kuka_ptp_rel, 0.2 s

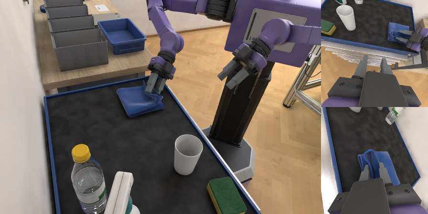R joints 115 98 51 134 -137 -53 27, 510 -360 1003, 82 -2 -57, 42 -65 63, 28. L joints 108 20 83 113 -95 -64 78, 465 -119 1102, 50 -50 -71, -71 -71 0, 40. Torso joints 784. Camera 1131 -127 1533, -70 -22 -67, -36 93 6

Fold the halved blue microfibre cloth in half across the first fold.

R: PTP_REL {A1 0.36, A2 3.36, A3 2.36, A4 3.00, A5 4.66, A6 -3.02, A7 -3.54}
L: PTP_REL {A1 0.04, A2 0.03, A3 0.01, A4 0.10, A5 -0.02, A6 -0.04, A7 0.09}
